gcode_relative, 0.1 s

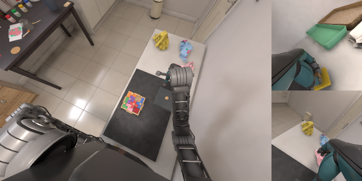R 527 -55 310, 0 0 -100, 100 0 0, 96, tips 15 -12 123, 21 106 124, 4 106 125, -13 107 122. L -58 74 38, -1 -6 -100, 17 98 -6, 6, tips 15 -38 124, 24 -59 125, 6 -58 125, -10 -42 57. Camera 207 21 824, 28 13 -95, 41 -91 0

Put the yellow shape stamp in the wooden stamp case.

T2 G91 G1 X2.7 Y-0.5 Z6.4 A0.0 B0.0 C0.0 S0.0
